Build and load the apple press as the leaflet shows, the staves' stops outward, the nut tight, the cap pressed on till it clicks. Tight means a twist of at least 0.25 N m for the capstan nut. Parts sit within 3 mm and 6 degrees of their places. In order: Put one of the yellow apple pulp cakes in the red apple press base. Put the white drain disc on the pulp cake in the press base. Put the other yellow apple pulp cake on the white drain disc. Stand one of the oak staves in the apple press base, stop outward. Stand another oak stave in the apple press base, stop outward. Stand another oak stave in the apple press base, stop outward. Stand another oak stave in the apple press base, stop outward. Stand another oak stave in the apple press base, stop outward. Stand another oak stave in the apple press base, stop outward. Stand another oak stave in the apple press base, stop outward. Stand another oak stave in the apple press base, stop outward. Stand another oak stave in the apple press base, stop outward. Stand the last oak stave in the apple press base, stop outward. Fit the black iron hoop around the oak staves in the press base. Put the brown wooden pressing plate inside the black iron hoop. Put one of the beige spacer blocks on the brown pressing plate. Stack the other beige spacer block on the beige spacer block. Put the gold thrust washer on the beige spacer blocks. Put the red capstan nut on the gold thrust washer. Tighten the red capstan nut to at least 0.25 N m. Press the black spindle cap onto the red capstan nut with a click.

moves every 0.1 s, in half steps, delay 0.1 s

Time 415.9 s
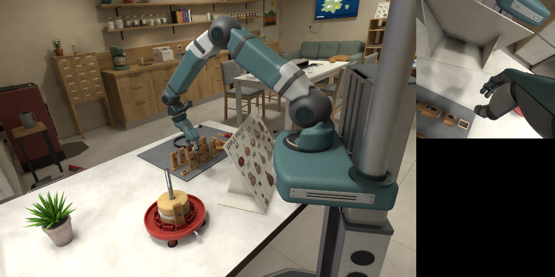C524 R470620496491595531558530425028t515525624i523568625m506568625e512506456

R478524579489488501500
R481538558492490501500
R488544532496494502500
R492542512
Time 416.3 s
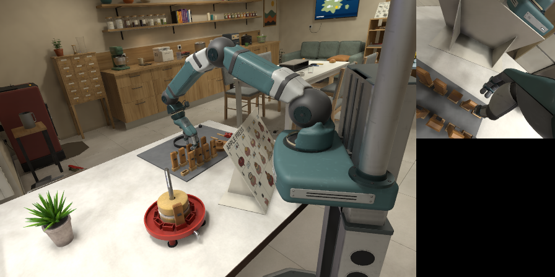C524 R466625511490597522565523427028t515525624i523568625m506568625e508521467

R497526500
R499508499
hold
hold
hold
